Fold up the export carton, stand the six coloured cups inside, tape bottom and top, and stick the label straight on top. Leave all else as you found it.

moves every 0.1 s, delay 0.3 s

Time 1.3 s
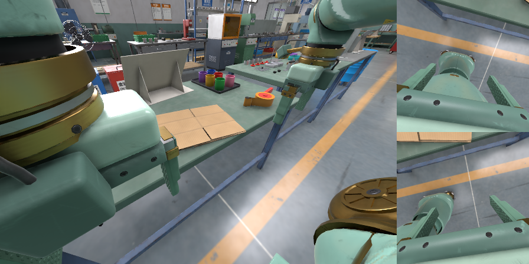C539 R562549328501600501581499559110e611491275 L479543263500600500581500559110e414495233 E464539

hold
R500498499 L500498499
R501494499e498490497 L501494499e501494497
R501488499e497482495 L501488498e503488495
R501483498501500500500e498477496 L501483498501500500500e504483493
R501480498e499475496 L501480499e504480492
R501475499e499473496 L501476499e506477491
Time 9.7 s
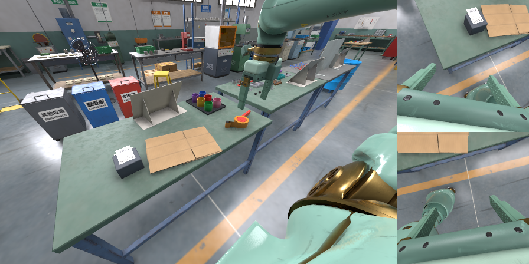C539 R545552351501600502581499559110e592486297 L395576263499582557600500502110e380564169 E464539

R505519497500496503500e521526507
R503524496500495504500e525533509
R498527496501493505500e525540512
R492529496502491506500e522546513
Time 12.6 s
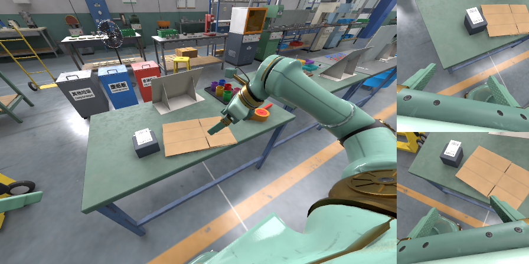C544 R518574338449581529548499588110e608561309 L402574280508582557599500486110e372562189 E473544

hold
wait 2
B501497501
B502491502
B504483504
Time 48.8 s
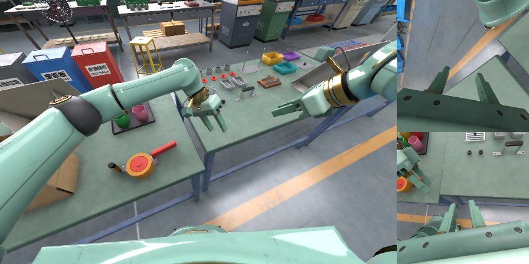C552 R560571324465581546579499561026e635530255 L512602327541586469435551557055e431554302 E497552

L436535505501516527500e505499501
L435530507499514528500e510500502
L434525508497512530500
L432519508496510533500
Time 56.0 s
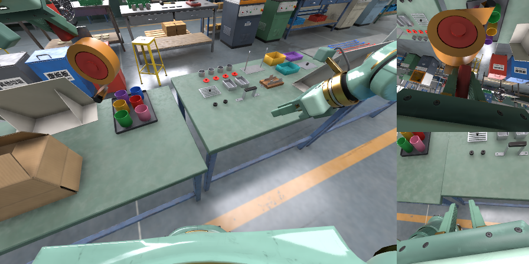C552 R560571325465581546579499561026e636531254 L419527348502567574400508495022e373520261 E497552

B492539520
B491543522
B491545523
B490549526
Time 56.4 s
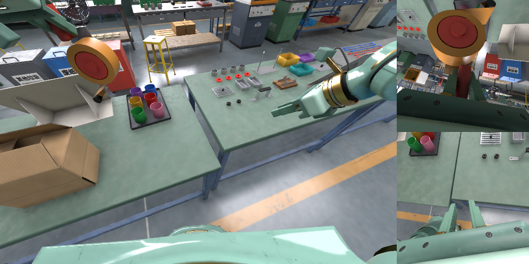C552 R560572324465581546579499561026e635530255 L419527348502567574400508495022e371520260 E497552

B490550526
B489552526
B489553527
B489552527
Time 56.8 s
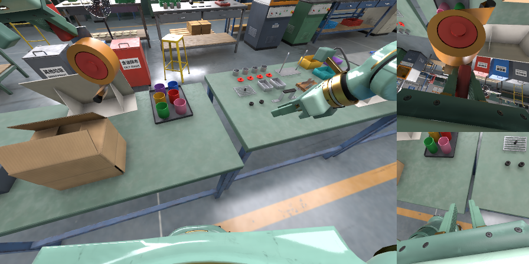C552 R560571325465581546579499561026e639530254 L419527348502567574400508495022e375520262 E497552

B489551526
B490548525
B491547524
B492542522
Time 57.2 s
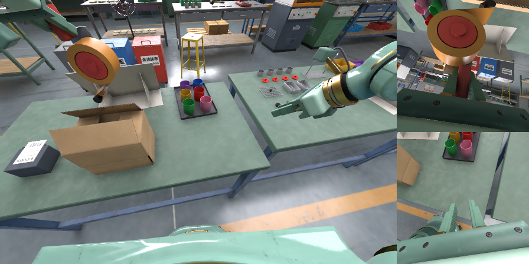C552 R560571325465582546579499561026e639530254 L419527348502567574400509495022e375520262 E497552

B492539520
B493534517
B494529515
B495524513
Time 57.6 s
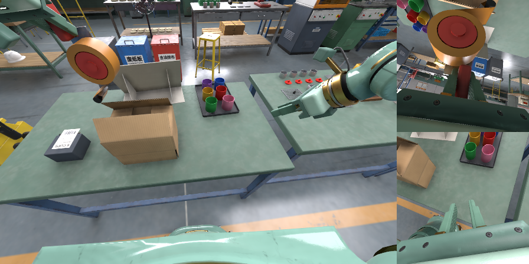C552 R560571325465582546579499561026e638530254 L419527348502567574400509495022e375520262 E497552

B497518509
B498512506
hold
hold
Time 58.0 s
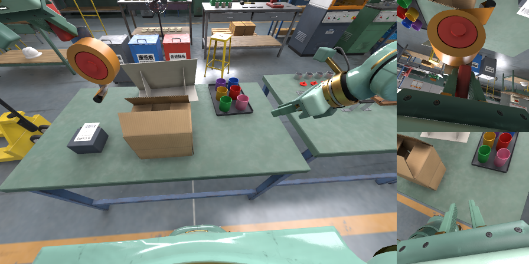C552 R560571325465582546579499561026e636530255 L419527348502567574400509495022e372520260 E497552

hold
hold
hold
hold
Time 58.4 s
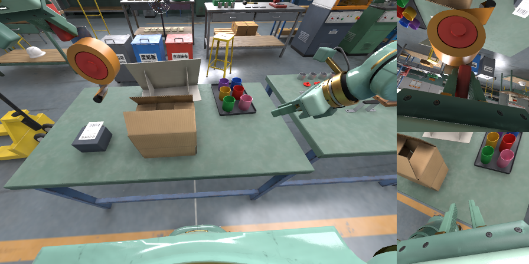C552 R560571325465581546579499561026e635531255 L419527348502567574400508495022e372520260 E497552

hold
R479500504500497500540 L498497501501499500500
R457501509500494501540 L495496503501498500500
R450501511501493501540 L494498503
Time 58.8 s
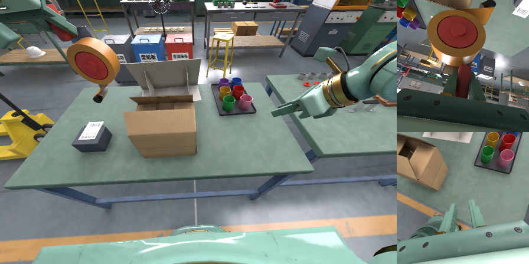C552 R560571325465581546579499561026e635531255 L419527348502567574400508495022e372520260 E497552

R450501511501492501540
R450501509501492501537e469480542
R449500508501493501500e467484540
R450500509501493501500e464488537
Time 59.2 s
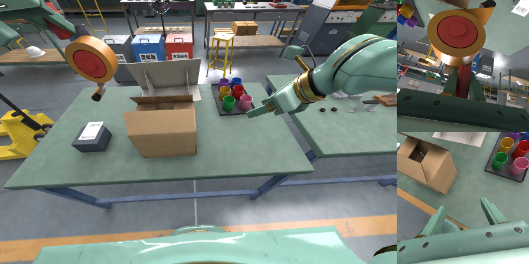C552 R543572328461581543574499568087e629524268 L417526349500567575401508493022e372520260 E497552

R450500510501492501500e461492535
R450501510501492501500
R451502509501493501500 L501498499
R451502508501493501500
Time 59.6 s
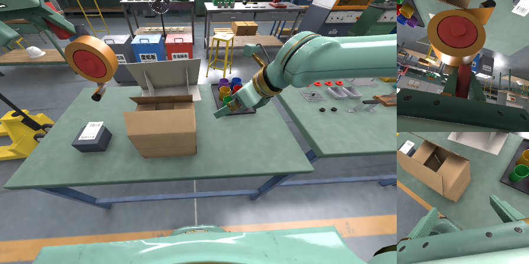C552 R520573333456581539565500576110e614517286 L417526349500566575401508493022e372520261 E497552

R450501509501493501500
R450500509501493502500
R450500509501492502500
R451499509501492501500
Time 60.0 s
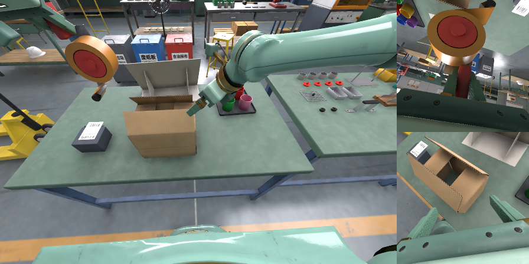C552 R496574337451580534556499583110e591516302 L417526349500566575401508493022e372520261 E497552

R451499509501493501500
R450500510501493501500e453508509
R452501511502493501500
R450500511502493501500
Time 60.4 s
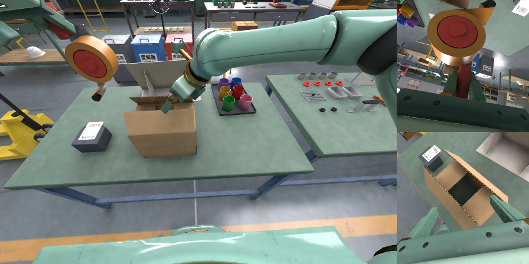C552 R476574341446579528547500589110e577519307 L417526349500566575401508493022e372520261 E497552

R453500510501493501500
R471499506
R490499502501499501500
hold
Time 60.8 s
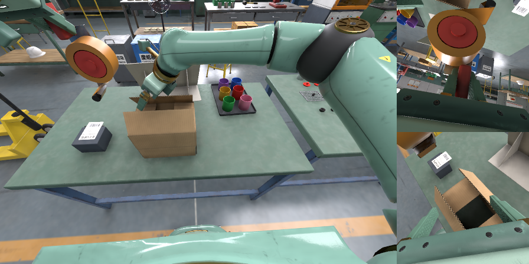C552 R454575346443579523536499593110e556524310 L417527349500567575401508493022e372520261 E497552

R502499500
hold
hold
R500499499 L500498498
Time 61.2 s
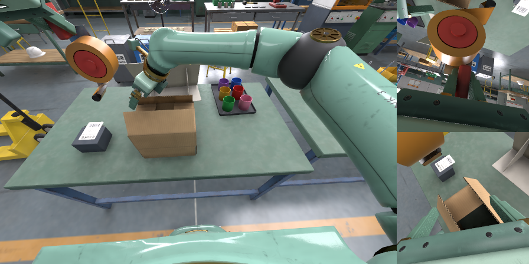C552 R449575347442578522534499594110e548527310 L417526349500566575401508493022e372520261 E497552

R500498499
L501498498
hold
hold
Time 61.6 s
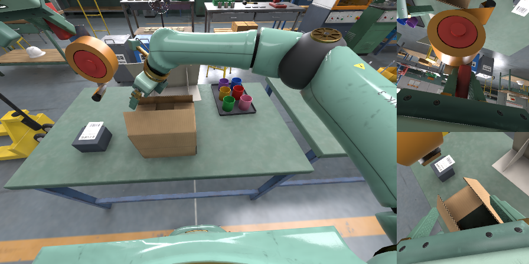C552 R449575347442578522534499594110e548527310 L417526349500566575401508493022e372521260 E497552

hold
Re501513502
Re501527503
Re500532502
Re497533500
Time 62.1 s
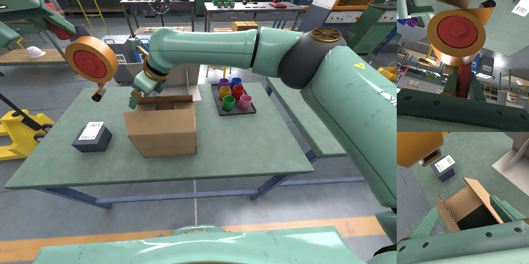C552 R449574347442578522534499594110e548529310 L417526349500566575401508493022e372520261 E497552

Re494534498 L500498498
Re492534495
Re489533493
Re486531491
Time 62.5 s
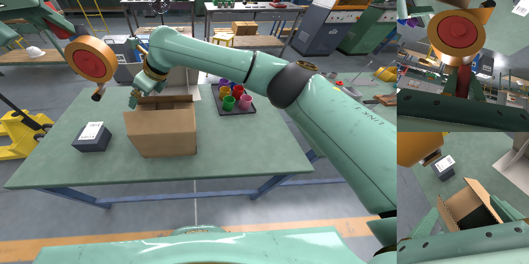C552 R449574347442578522534499594110e548540310 L417526349500566575401508493022e372520260 E497552

Re483530489
Re482527488
hold
Re495506497
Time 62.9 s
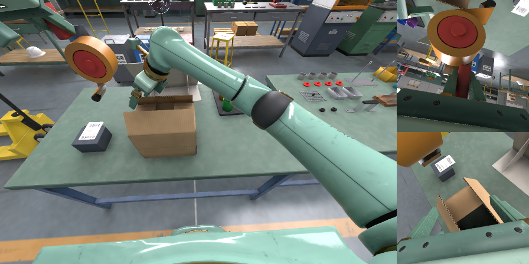C552 R449575347442578522534499594110e543555308 L417526349500566575401508493022e372521260 E497552

R500499499
hold
hold
R500515500
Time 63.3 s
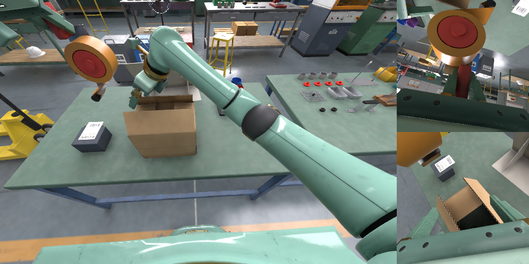C552 R449575347442578522534499594110e538562304 L417526349500567575401508493022e372520260 E497552

R501529501500501500494
R503527501500507500500
R504518500500514501490
R505515499501518501500
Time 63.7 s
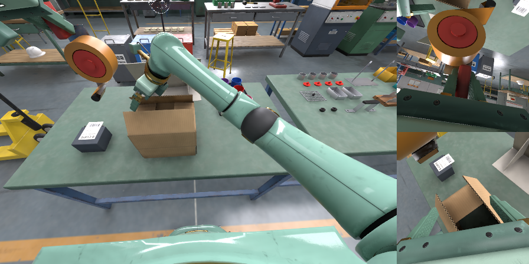C552 R449581347442578522535499594106e539566303 L417526349500566575401508493022e372520260 E497552

R506514499501519501495
R505513500501518502500
R505514500502518503500 L504499500
R505516499504518504500 L523501501500499500500
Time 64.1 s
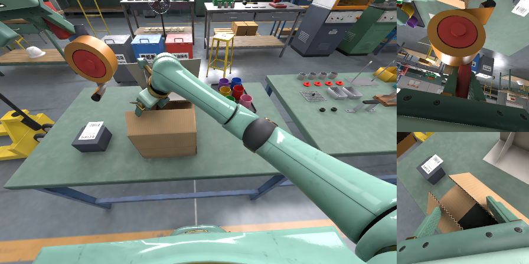C552 R451587347447577535554499584092e540571301 L417526349501566575401508493022e372520260 E497552

R504516499506517505500 L543503503500499501500
R504517500508515507500 L553503503500500502500
R503517500510514507503 L555503503
R502517499510512506503 L554503502500500501500
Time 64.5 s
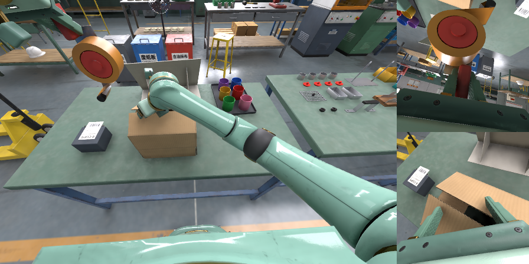C552 R453592347454572552574499567091e542577298 L424527350500567575401508493022e374519263 E497552

R501515499509509506496 L553504503500500502500
R501512500506505504500 L553503503500500502500e538481525
R501510500504502502500 L553502502
L552502503500501501500
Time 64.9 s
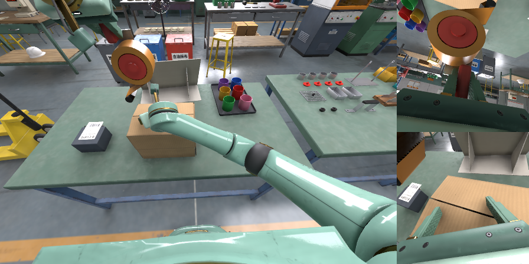C552 R453598348458556572586499550091e543588291 L451529352497567575400504492022e390511280 E497552

L553504504500501502500
L552506504500500502500
L552508504500500501500
L551512504500500501500
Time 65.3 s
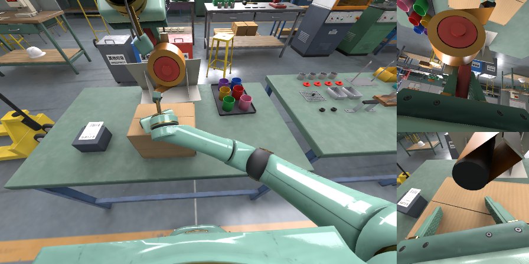C552 R453600348458551575587499549090e544589290 L471531353495567574400502492022e404506288 E497552

L551515505500500501500
L551516504500501502500
L549518503
L538526502
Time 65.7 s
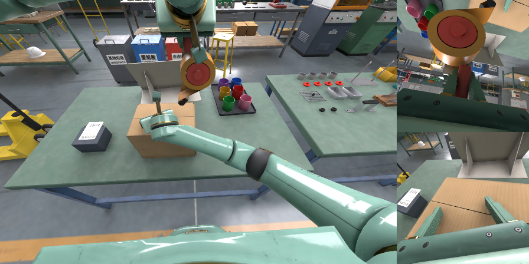C552 R453600348458551575587499549090e544589290 L497537356493567574400499491022e432504296 E497552

L525532501500500500500
L511521501
L502506500500501500500
R500506500
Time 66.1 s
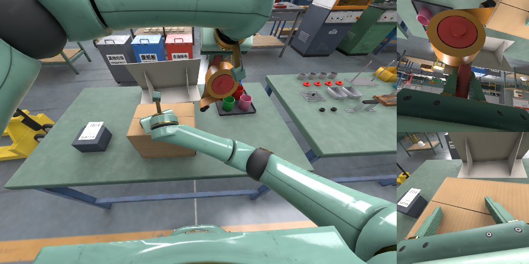C552 R453600348458551575587499549090e544589290 L514547357492567574400497492022e446509298 E497552

L499499500500500500500
hold
L499503500
L494520497500501501500
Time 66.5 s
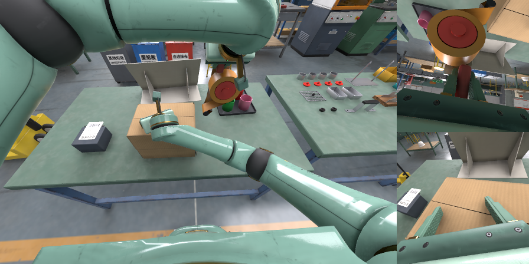C552 R453600348458551575587499549090e544589290 L516551357492567574400497492022e450512299 E497552

L490538494
L489542495500501502500
L488535497499501503500
L488519498
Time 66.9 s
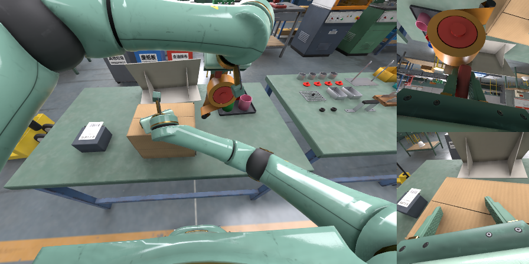C552 R453600347458551575587499549090e544590290 L513560356492566574400496493022e448516300 E497552

L489505498
L493498500
hold
hold
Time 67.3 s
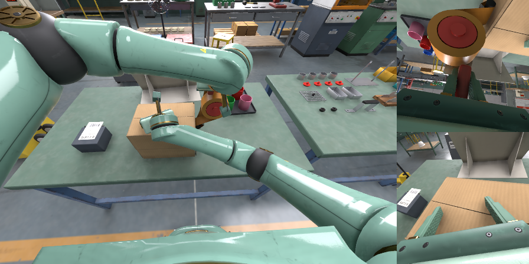C552 R453600347458551575587500549090e544590290 L509570355491567574400494494022e445520302 E497552

hold
L497497501
L497496501
L496493500500500502500
L494489499501500501500
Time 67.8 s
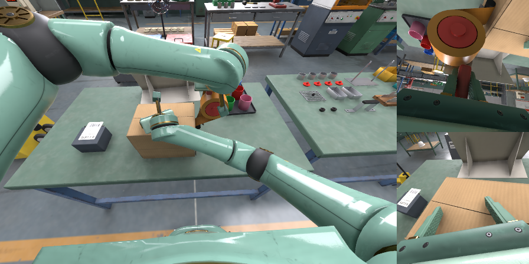C552 R453600347458551575587499549090e544589290 L508570355493567574400495494022e442520302 E497552

L491485499501499498500
L488483499500499496500
L487482499500500495500
L485481500501500494500
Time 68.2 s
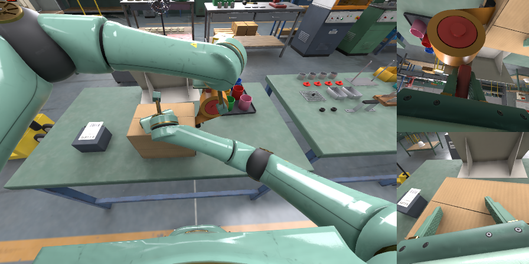C552 R453600347458551575587499549090e544590290 L507566355495567574400499494022e439518302 E497552

L480481500501499492500
L475482500501499490500
L469487500501499489500
L465494499500500489500
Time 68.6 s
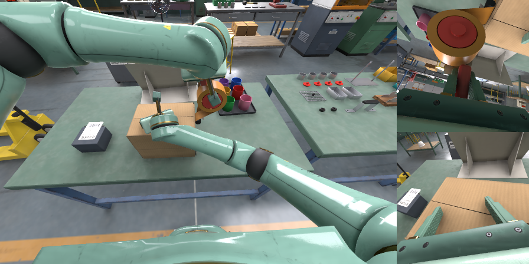C552 R453600347458551575587500549090e544589290 L501559354504566575401513495022e427517300 E497552

L461500498500500488500
L457504497500499490500
L456507498500499491500e453516476
R500504500499501499500 L459508499500500491500e458517474
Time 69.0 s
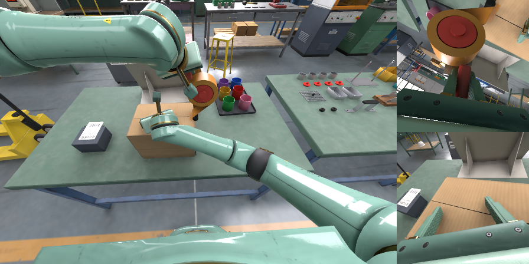C552 R453600347458551575587500549090e544590290 L489555354517563576405531495022e412519297 E497552

R502496496499503499500 L462507499500500493500e465515474
R504489490499506499500 L465506499500500496500e471511475
R506489482499510500500 L472505499499500498500e480505480
R508496475500513500500 L479504499499499499500e487504486
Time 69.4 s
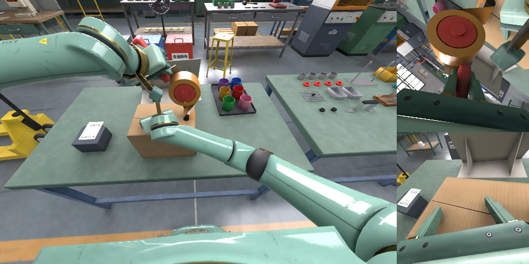C552 R454599346460552576588499547090e544590289 L469556352529558577413549495022e387529282 E497552

R509500473500514500500 L483503500500499500500
R508502474500514500500 L484503501500500500500
R507509479500512499500e488511478 L484503500
R506516484500508499500e496508485 L483503499500500500500
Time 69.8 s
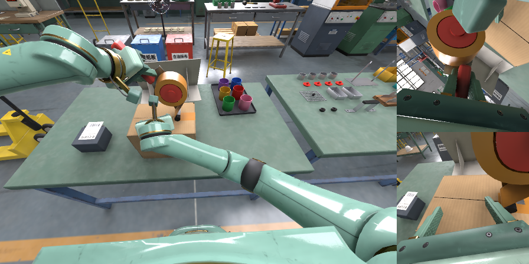C552 R457597337473552581595500532090e538596281 L459557352531556577416554495022e379532275 E497552

R504512492500505500500 L479504499500500499500
R501509497 L475504499500500499500
L472505500500500498500
L472507500500500497500
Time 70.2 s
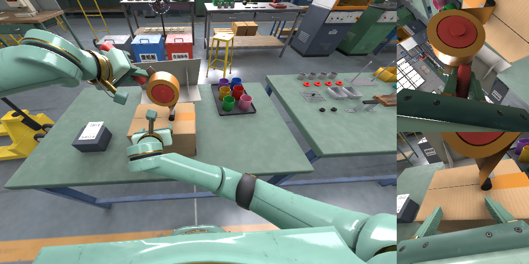C552 R459600330483551584598500519090e535599275 L452558352533555577417556496022e375533270 E497552

L473507500500499496500
L472508501500499496500
L472508501500500497500
L472509500499500497500
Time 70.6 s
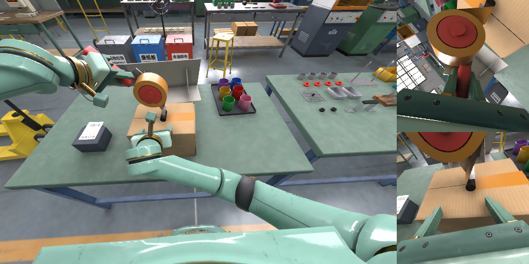C552 R459600330484550585598500518090e534600274 L439560351538551577422563496022e368536257 E497552

L472510500499500496500
L471510501500500496500
L471509501500500497500
L472508501499500497500
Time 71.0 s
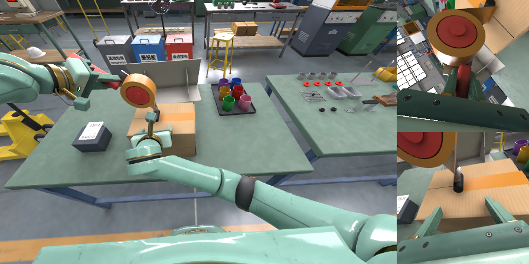C552 R459600330484550585598500518090e534600274 L428562350543547577429571496022e365538248 E497552

L472508501499499497500
L471508500500499497500
L471508499500500496500
L472508500500500496500
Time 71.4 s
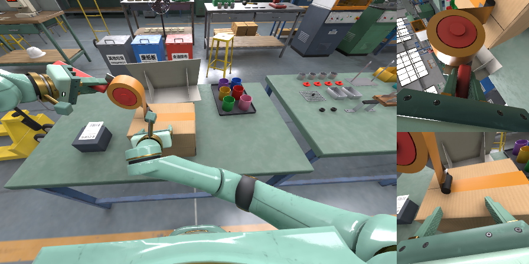C552 R459600330484550585598500518090e534600274 L416565350547542577437577496022e363539241 E497552

L472507500500499496500
L472507500500499496500
L476507500500500496500
L480506500500500496500
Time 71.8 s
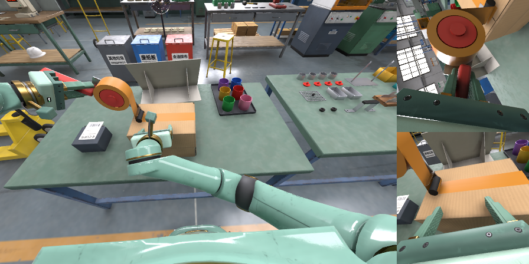C552 R459600330484550585598500518090e534600274 L406567349551538577443582497022e362540237 E497552

Re501500500 L485505500500499497500e500507497
L488505500500499498500e501512497
L490505500500500498500e501513498
L491504501500500497500e501513499
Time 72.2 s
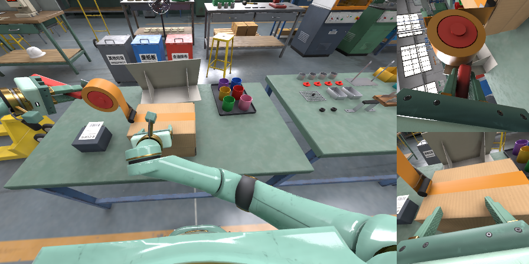C552 R459600330484550585598500518090e534600274 L396570348554533577450587498022e362541235 E497552

L492507501501499495500e502518498
L494511501501499495500e503521499
L498512501e503517499
L502510501
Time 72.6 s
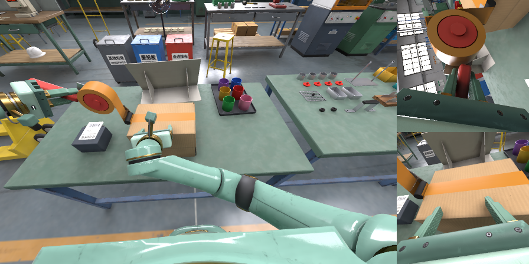C552 R459600330484550585598500518090e534600274 L392572348555532577453588497022e362546234 E497552

L503505501
hold
hold
hold
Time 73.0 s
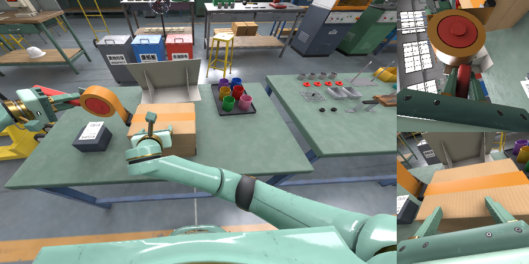C552 R459600330484550585598500518090e535600274 L391577348555530578455589497022e364553233 E497552

L505501501
Le501506500
L505501502
L505501502
L506502502e502508500
L506507501e503512500
